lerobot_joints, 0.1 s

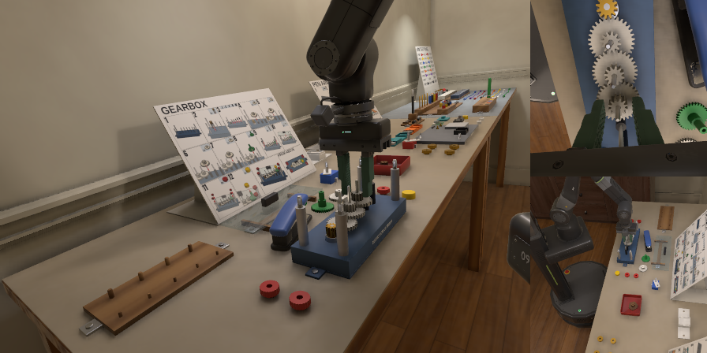R joints 28 35 109 0 35 95, 361 -233 84, 0 1 -100, 83 -55 0, 29. Torso joints 471. Base. Camera 437 336 287, 14 -95 -28, -99 -11 -12
{"j1.pos": 28.0, "j2.pos": 35.3, "j3.pos": 109.5, "j4.pos": 0.3, "j5.pos": 35.4, "j6.pos": 95.3, "grip.pos": 26, "t1.pos": 471.0, "forward.pos": 0.0, "left.pos": 0.0, "turn_left.pos": 0.0}

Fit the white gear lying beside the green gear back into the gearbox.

{"j1.pos": 28.0, "j2.pos": 30.0, "j3.pos": 108.2, "j4.pos": 0.3, "j5.pos": 41.9, "j6.pos": 95.3, "grip.pos": 26, "t1.pos": 471.1, "forward.pos": 0.0, "left.pos": 0.0, "turn_left.pos": 0.0}
